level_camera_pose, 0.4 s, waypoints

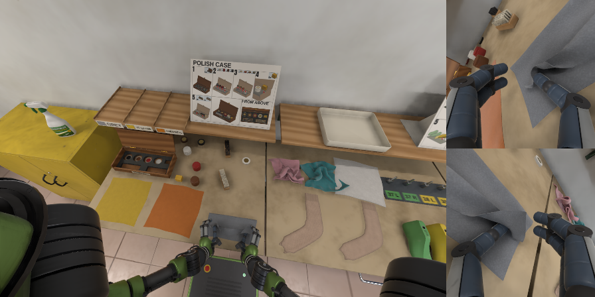R 134 978 197, 13 41 90, 62 -75 25, 37, tips 0 -27 145, 12 27 146, -12 26 146. L -61 978 226, 14 41 90, 52 75 -42, 37, tips 0 28 145, 12 -27 147, -12 -27 146. Base. Camera 1811, 0 80 60, 100 0 0
R534745299513541590562425525037t500500500i500500500m500500500 L485744307514541590552575458037t500500500i500500500m500500500 B500500500

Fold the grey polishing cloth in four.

R535743297513541590562425525038t500498501m500501500 L483743305514541590552575458038t500501501 B500499500
